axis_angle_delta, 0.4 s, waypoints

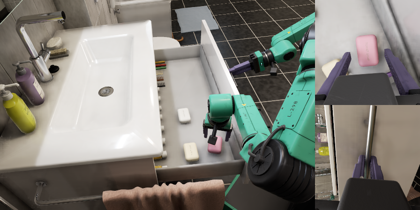R 391 -76 155, 66 67 -35, -25 -25 -94, 10. L 287 184 66, 9 -23 -97, -91 -42 1, 66. Camera 49 687 785, 52 -49 -70, -74 -66 -9

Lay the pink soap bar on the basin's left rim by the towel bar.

right position: 0.1 0.0 0.1; rotation: 0.54 -0.64 -0.54 0.4; gripper: 0.0
left position: -0.1 0.0 -4.5; rotation: -0.17 0.68 -0.71 3.0
